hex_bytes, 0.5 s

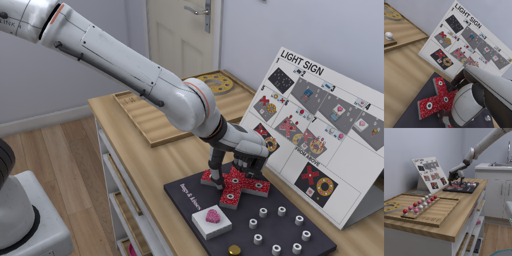R 108 598 693, 2 100 0, 88 -2 47, 37, tips 21 27 176, 21 106 178, 9 63 89, -14 61 79, -31 59 72. Base. Camera 639, 0 54 84, 100 0 0

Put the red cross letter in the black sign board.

8057FB7EB800800800AAB7F06FA8167EB90C81D8007F980D8017F78107F47FA805800800800
